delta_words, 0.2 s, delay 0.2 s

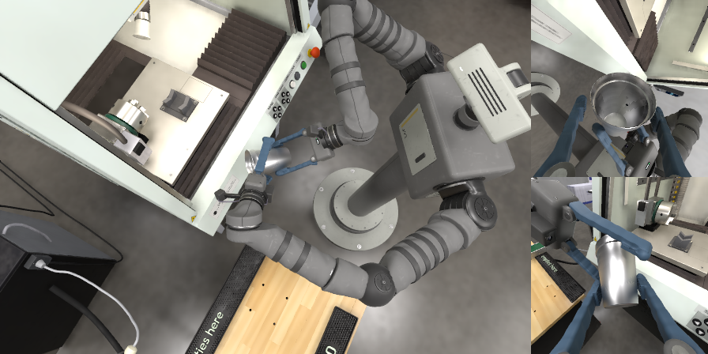R 27 909 322, -83 53 -17, -28 -14 95, 64. L -4 897 314, 22 53 82, 4 -84 54, 124. Camera 1220, -1 96 28, 100 1 0

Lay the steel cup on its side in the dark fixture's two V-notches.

R left 2 up 2 away 6 cw 1 close 9 L left 4 up 9 near 15 open 1
